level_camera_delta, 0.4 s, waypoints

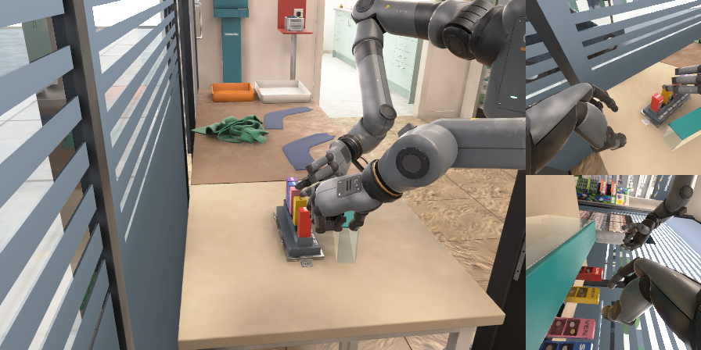R 92 414 876, -87 47 -15, 1 -29 -96, 20, tips 17 21 123, 26 71 125, 6 44 74, -13 40 66. L 128 380 662, 7 90 42, 99 -1 -15, 28, tips 17 -16 123, 26 -77 125, 6 -44 75, -13 -40 66. Base. Camera 552, 0 40 92, 100 -1 0

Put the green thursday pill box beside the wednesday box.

R499452500500500500499t500500500i500500500m500500500r500500499 L501499500500500500501t500500500i501500500m500500500r500500499 B500500500
